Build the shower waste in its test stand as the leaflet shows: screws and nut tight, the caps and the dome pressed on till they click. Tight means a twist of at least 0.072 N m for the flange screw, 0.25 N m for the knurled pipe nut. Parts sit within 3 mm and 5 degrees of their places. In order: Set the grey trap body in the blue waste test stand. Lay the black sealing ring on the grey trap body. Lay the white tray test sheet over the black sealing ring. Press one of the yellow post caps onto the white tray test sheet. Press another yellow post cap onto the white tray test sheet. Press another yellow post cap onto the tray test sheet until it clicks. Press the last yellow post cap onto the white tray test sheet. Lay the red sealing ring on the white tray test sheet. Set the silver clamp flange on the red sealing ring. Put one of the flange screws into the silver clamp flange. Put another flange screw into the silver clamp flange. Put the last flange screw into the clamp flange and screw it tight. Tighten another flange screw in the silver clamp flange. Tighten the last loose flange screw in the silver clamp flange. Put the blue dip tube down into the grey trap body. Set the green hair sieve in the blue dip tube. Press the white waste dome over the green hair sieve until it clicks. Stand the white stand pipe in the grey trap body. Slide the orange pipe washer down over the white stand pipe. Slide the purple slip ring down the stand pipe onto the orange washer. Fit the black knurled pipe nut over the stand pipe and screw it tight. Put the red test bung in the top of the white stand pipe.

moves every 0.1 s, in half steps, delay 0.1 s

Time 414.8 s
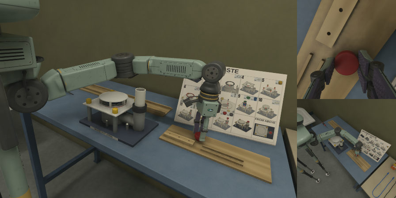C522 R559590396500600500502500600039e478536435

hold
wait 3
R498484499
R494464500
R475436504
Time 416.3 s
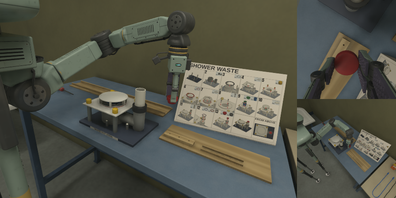C522 R525552402501600501502499600039e455517450

R386434519
R399450519
R417470517
R446494510
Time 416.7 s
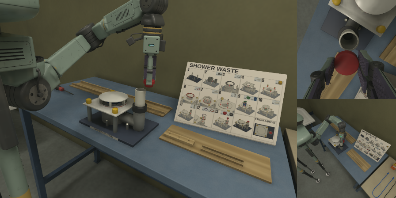C522 R501540407501600500502499600039e434512458

R473512504
R491514501
hold
hold
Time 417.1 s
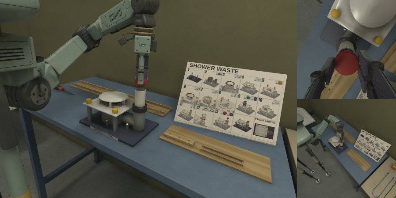C522 R498542407500600500502500600039e432513460

hold
R502506501
R502510501
R500516500
R501518498499500502500e497502501
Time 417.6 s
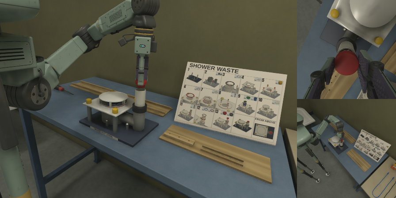C522 R498543407500600500502500600039e432514460

R500516500
R502510501
R500506500
R500504500
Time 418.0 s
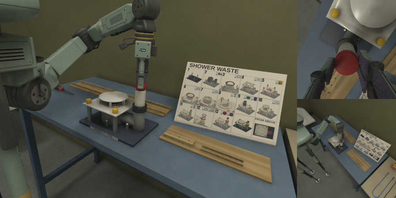C522 R498546407499600500502500600039e432515460

R500502500
hold
hold
R500506500
R499510502
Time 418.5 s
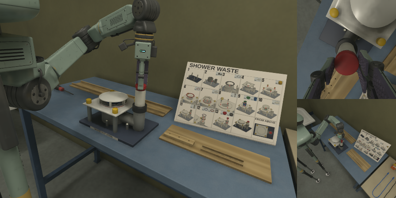C522 R498546407499600500502500600039e432515461

R499512502
R499510502
R500506500
hold
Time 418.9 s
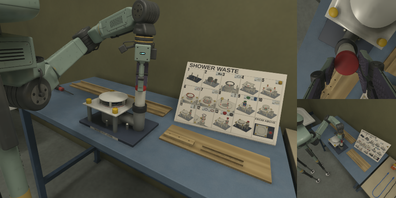C522 R498548407499600500502500600039e431516461

hold
R500504500499500502514
hold
R500504500
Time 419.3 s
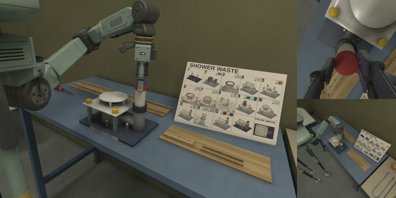C522 R498549407499600500502500600043e431516461

hold
hold
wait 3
R500488500500500500503
R500474500500500500509
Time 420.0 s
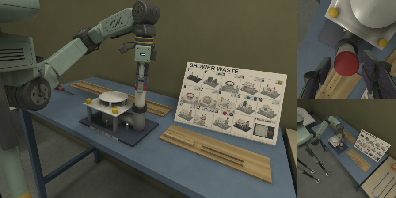C522 R498548407499600500502500600053e432516461

R502460494500502500500
R507456485500504500513
R516466465502508501500
R525484445502514501514
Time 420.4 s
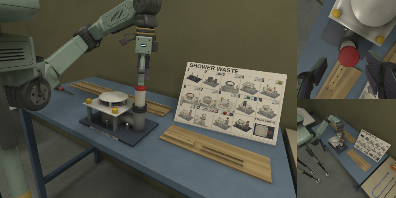C522 R499540404499600500505500600070e435512458

R533494427500518500500
R537496415499520497514
R537496413501520498500e563480451
R532498424500518500505
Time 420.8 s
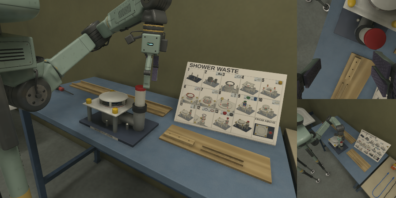C522 R505539390499600501517500598087e445509452

R523498444500514500500
R515500467498508499500
R507500485
hold
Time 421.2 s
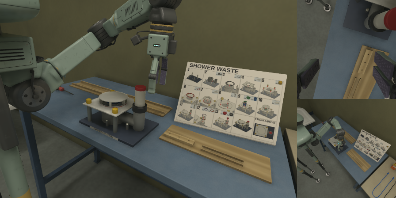C522 R510539379498600501526500597090e455507443

hold
hold
hold
hold
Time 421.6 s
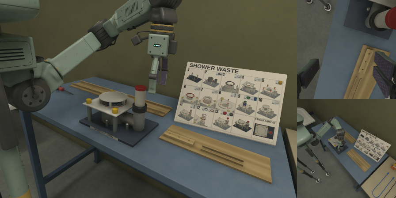C522 R510539379499600500526500597090e455507444

hold
hold
hold
hold
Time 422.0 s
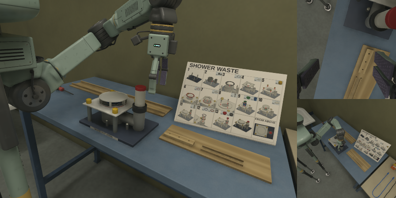C522 R510539379499600500526500597090e455507444

hold
hold
hold
hold
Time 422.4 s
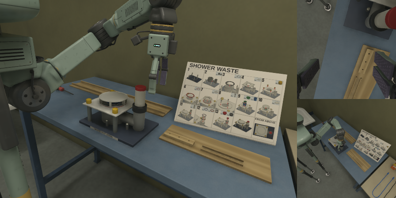C522 R510539379499600500526500597090e455507444

done
